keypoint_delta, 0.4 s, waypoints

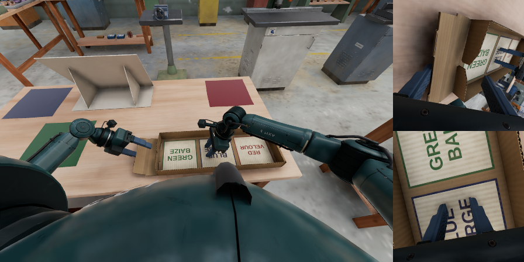R 51 546 326, -35 94 -2, -7 0 100, 36. L -214 512 303, 72 69 5, 69 -72 5, 80. Base. Head 10 52. Camera 564, 0 79 62, 100 0 0

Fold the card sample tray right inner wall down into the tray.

R500509499500500500500500500 L514476500489519503486503502 B500500500 E499500
